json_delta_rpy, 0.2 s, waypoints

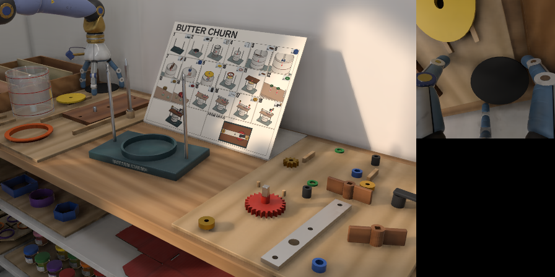R 702 0 24, -6 -5 -100, 77 63 -8, 138, tips 0 -77 146, 67 39 146, -67 39 147. Base. Camera -227 -1258 475, 70 59 -39, 64 -77 -1

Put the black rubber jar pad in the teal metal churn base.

{"arm": {"position": {"x": 0.1, "y": 0.1, "z": -4.3}, "rotation": {"roll": -0.1, "pitch": 0.0, "yaw": -0.8}, "thumb": {"thumb_x": 0.0, "thumb_y": -0.2, "thumb_z": 0.2}, "index": {"index_x": 0.9, "index_y": 0.2, "index_z": 0.5}, "middle": {"middle_x": -0.1, "middle_y": -0.5, "middle_z": 0.5}}, "base": {"forward": 0.0, "left": -0.4, "turn_left": 0.0}}
